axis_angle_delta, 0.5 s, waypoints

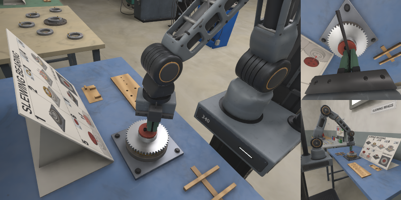R 427 -57 109, 0 -1 -100, -80 60 -1, 5. Base. Camera 652 214 482, -47 -61 -63, -83 55 8

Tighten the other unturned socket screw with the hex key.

position: 0.0 0.0 -0.4; rotation: 0.00 0.00 -1.00 20.7; gripper: 0.0
base: 0.0 0.0 0.0
